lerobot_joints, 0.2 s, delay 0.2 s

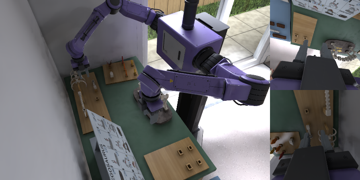R joints 122 27 38 76 -27 -80 -33, 598 -233 989, -1 0 -100, 99 -11 -1, 33. L joints 148 61 50 104 -23 -118 75, 459 320 1151, 0 0 -100, 0 -100 0, 40. Torso joints 770. Base. Camera 707 721 1822, -29 -61 -74, -89 46 -4
{"right_j1.pos": 122.2, "right_j2.pos": 26.6, "right_j3.pos": 38.3, "right_j4.pos": 75.7, "right_j5.pos": -27.2, "right_j6.pos": -80.2, "right_j7.pos": -33.3, "right_grip.pos": 35, "left_j1.pos": 147.5, "left_j2.pos": 60.8, "left_j3.pos": 49.5, "left_j4.pos": 104.0, "left_j5.pos": -23.2, "left_j6.pos": -118.3, "left_j7.pos": 75.1, "left_grip.pos": 43, "t1.pos": 769.8, "forward.pos": 0.0, "left.pos": 0.0, "turn_left.pos": 0.0}

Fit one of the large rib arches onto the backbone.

{"right_j1.pos": 114.1, "right_j2.pos": 28.0, "right_j3.pos": 39.7, "right_j4.pos": 60.7, "right_j5.pos": -26.3, "right_j6.pos": -84.1, "right_j7.pos": -43.1, "right_grip.pos": 35, "left_j1.pos": 147.6, "left_j2.pos": 60.7, "left_j3.pos": 49.5, "left_j4.pos": 103.9, "left_j5.pos": -23.1, "left_j6.pos": -118.4, "left_j7.pos": 75.1, "left_grip.pos": 43, "t1.pos": 769.2, "forward.pos": 0.0, "left.pos": 0.0, "turn_left.pos": 0.0}
